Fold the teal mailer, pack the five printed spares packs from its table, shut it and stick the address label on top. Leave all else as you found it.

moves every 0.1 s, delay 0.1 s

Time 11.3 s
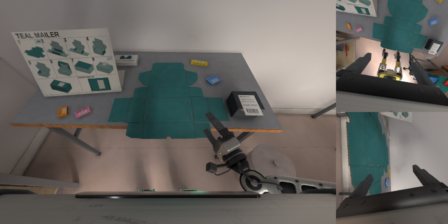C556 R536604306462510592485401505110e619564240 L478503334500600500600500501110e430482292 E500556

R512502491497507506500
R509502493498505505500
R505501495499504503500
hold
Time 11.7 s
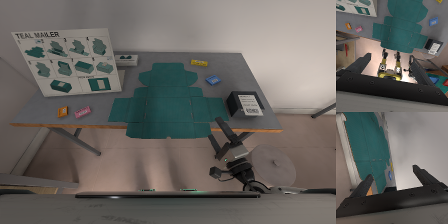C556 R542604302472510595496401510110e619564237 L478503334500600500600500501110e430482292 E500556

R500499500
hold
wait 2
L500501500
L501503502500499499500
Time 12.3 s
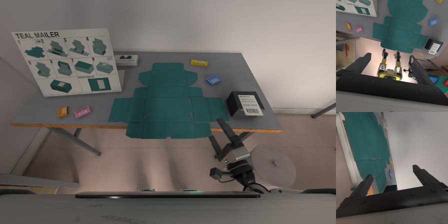C556 R542604301473511596497401510110e619564237 L478503334500600500600500501110e430482292 E500556

L502508505500498498500
L502514508500496497500
L504519512500494496500
L505525514500492494500
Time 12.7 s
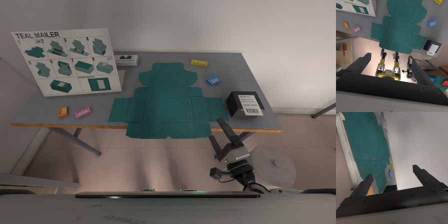C556 R542604301473511596497401510110e619564237 L479507335503600500600497504110e429484293 E500556

L506531516499490493500
L507537517499489491500
L509542518499487490500
L510547518498485489500
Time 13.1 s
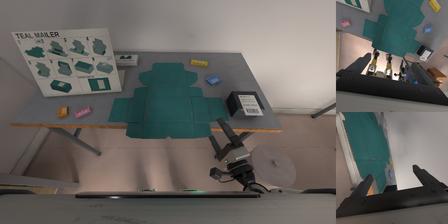C556 R542604301473511596497401510110e619564237 L482520342513599500598487518110e425491297 E500556

L511551516497483488500e484535511
L511555514496482487500
L511558511494480485500
L512560507493479484500
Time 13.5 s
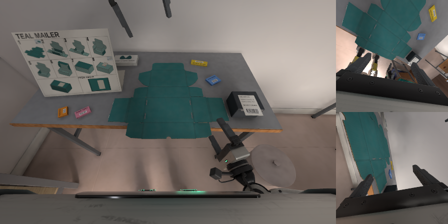C556 R542605301473511596497401510110e619564237 L486542349529596501587473542110e418505301 E500556

L513562502492478484500
L512562497490476483500
L512561492488475482500e479549491
L511558487486474481500
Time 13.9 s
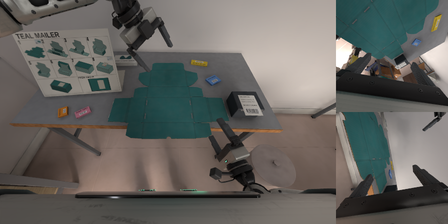C556 R542605301473511596497401510110e619564237 L492568350551586503560462571110e410523301 E500556

L510555481485474480500
L509549475483473479500
L510541473482473477500e479541474
L511530474480472475500
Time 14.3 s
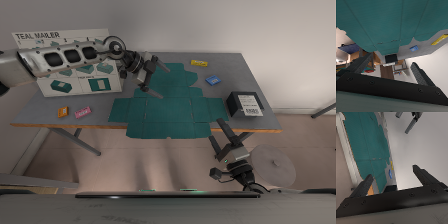C556 R542605301473511596497401510110e619564237 L496592342571569510517470594110e401542293 E500556

L509520476479471474500e484536471
R501500500 L505513478478471473500
L500509478478472472500
R500500500 L494505479477472472500
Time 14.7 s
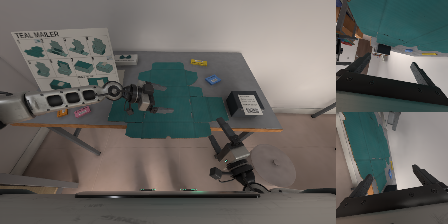C556 R542604301473511596497401510110e619564237 L500601332586544526470503595110e394557281 E500556

L488503480477473473500e488521464
L483501480478473473500e488519463
L479499480480474473500
L475498481481475474500e490509468
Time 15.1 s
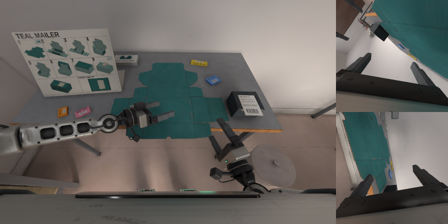C556 R542604301473511596497401510110e619564237 L495603323584522550446549568110e388565267 E500556

L472497482482476475500
L470497483484477477500
L469498483485478478500
L469497483487480479500
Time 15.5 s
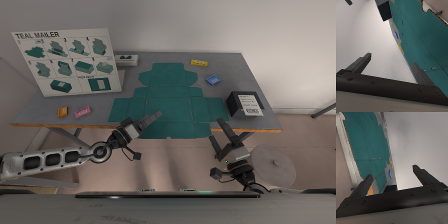C556 R542604301473511596497401510110e619564237 L483602315567511574453583531110e384568253 E500556

L470497483489481481500
L471497484491482483500
L473497485492484485500
L475497487493486487500
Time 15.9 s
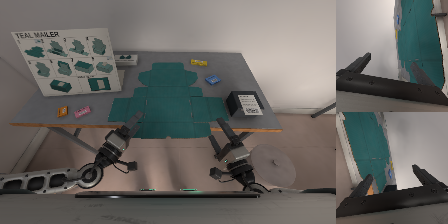C556 R542604301473511596497401510110e619564237 L470601308546508588474597504110e381567244 E500556

L478497488495487489500
L481498490496489491500
L485499492497492493500
L490499494498494495500
